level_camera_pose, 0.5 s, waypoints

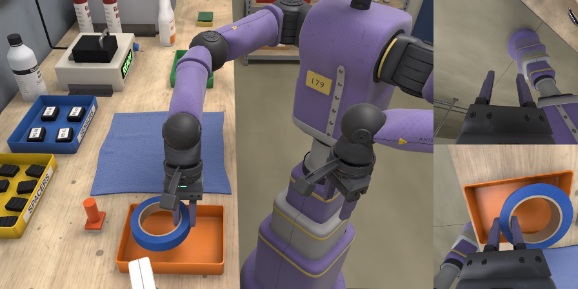R -59 555 433, -1 95 -31, -100 0 2, 18. L 218 506 430, 0 100 0, -38 0 92, 39. Camera 631, 0 65 76, 100 0 0
R485639358499595469400500502018 L554626358500600500462500592039

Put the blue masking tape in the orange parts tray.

R485647358500595470400500502000
